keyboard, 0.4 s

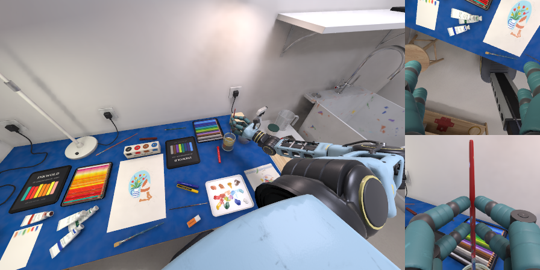R 166 494 528, -67 1 74, 74 0 67, 3, tips 19 -10 131, 19 9 131, -19 10 131, -19 -10 131. L -503 207 79, 0 100 0, 83 0 56, 112, tips 19 66 131, 19 -66 131, -19 -66 131, -19 66 131. Base. Head -34 49. Camera 731, 0 75 66, 100 0 0

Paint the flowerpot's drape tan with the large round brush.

R> d3 f1 s10 k4 e2 l3 x3
